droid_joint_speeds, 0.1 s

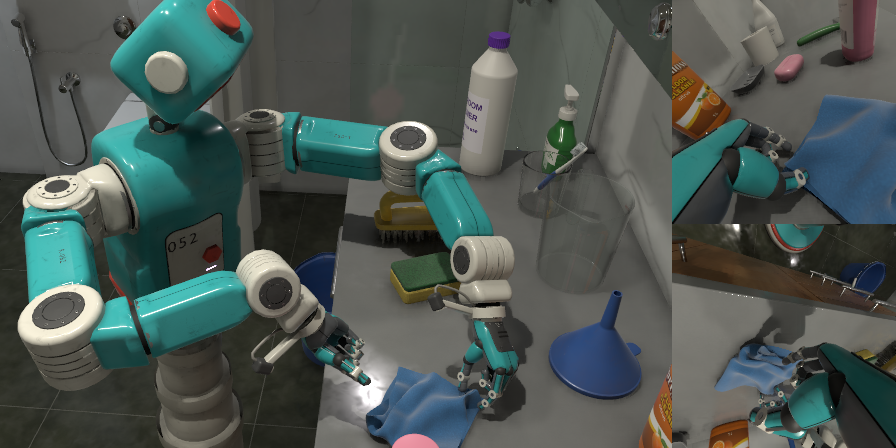R joints 94 27 -83 101 -107 61 82, 417 23 71, 87 27 -41, -49 42 -76, 34, tips 10 1 82, 10 61 82, 4 29 49, -7 27 43, -15 26 39. L joints 101 41 -107 68 111 -36 21, 490 140 23, -4 -44 -90, -100 9 0, 13, tips 10 -15 82, 10 -47 83, 4 -29 49, -7 -27 43, -14 -26 39. Torso joints 323. Camera 789 -336 654, -62 53 -58, 65 76 1

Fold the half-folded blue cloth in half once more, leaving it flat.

[0.00, 0.00, 0.00, 0.00, 0.00, 0.00, 0.00, 0.47, 0.000, 0.000, 0.000, 0.000, 0.000, 0.000, 0.000, 0.000, 0.000, 0.000, 0.000, 0.000, 0.000, 0.000, 0.000, 0.00, 0.00, 0.00, 0.00, 0.00, 0.00, 0.00, 0.92, 0.000, 0.000, 0.000, 0.000, 0.000, 0.000, 0.000, 0.000, 0.000, 0.000, 0.000, 0.000, 0.000, 0.000, 0.000, 0.000]
